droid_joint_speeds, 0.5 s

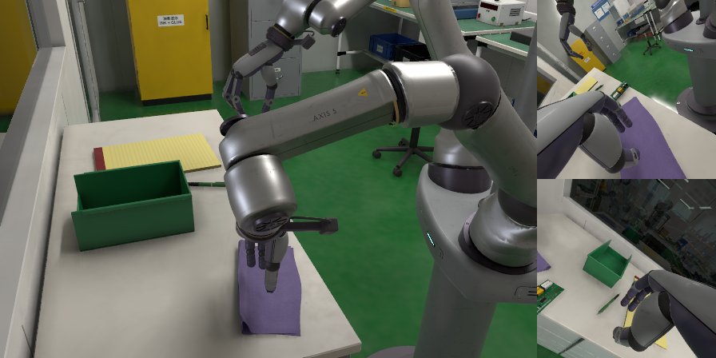R joints -34 28 97 -41 35 38, 551 -14 179, -1 0 -100, 94 34 -1, 38, tips 16 25 137, 25 79 138, 6 79 138, -14 79 134. L joints 19 34 68 17 80 -107, 483 388 58, 0 0 -100, -10 99 0, 37, tips 16 -24 136, 25 -78 138, 5 -78 138, -14 -79 134. Camera 444 987 568, 6 -87 -49, -100 -7 0

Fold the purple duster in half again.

[0.00, 0.00, 0.00, 0.00, 0.00, 0.00, 0.64, 0.000, 0.000, 0.000, 0.000, 0.000, 0.000, 0.000, 0.000, 0.000, 0.000, 0.000, 0.000, -0.03, 0.04, 0.21, 0.02, -0.25, -0.06, 0.64, 0.000, 0.000, 0.000, 0.000, 0.000, 0.000, 0.000, 0.000, 0.000, 0.000, 0.000, 0.000]
